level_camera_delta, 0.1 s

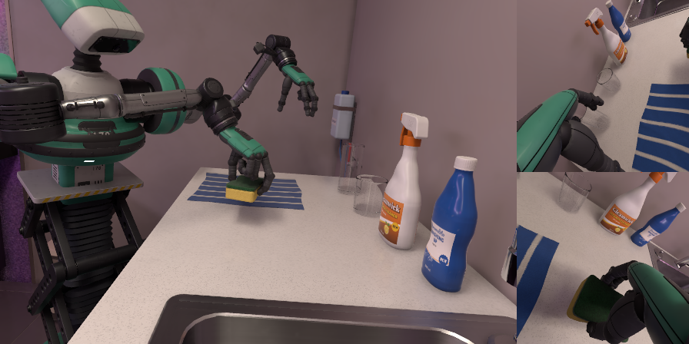R -7 224 757, 0 100 0, 95 0 -30, 48, tips 15 14 125, 24 77 125, 6 77 125, -10 41 61, -22 40 55. L 115 66 1066, 0 100 0, -70 0 72, 96, tips 15 12 123, 24 -105 124, 6 -106 125, -10 -40 66, -21 -39 59. Camera 304, 2 24 97, 100 -7 0

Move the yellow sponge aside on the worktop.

R500500494500504500486t500504500i500498500m500498499r500500503l500499502 L500500500t500495501i500509501m500506500r500500500l500500500
